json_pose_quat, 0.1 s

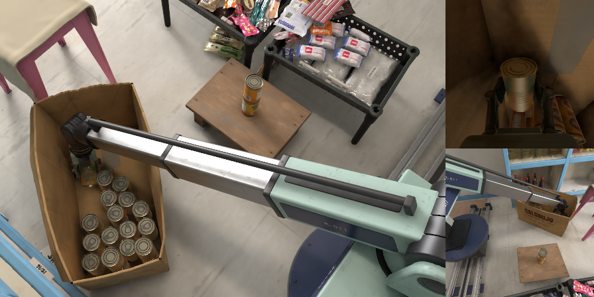R 892 205 42, -8 20 -98, -56 -82 -12, 51. Base. Camera 236 375 1484, 24 -33 -92, -77 -63 3
{"arm": {"position": [0.892, 0.205, 0.042], "rotation": [0.083, -0.951, 0.290, 0.068], "gripper": 0.051}, "base": [0.000, 0.000, 0.000]}

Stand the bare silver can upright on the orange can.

{"arm": {"position": [0.899, 0.204, 0.068], "rotation": [0.080, -0.951, 0.291, 0.066], "gripper": 0.042}}
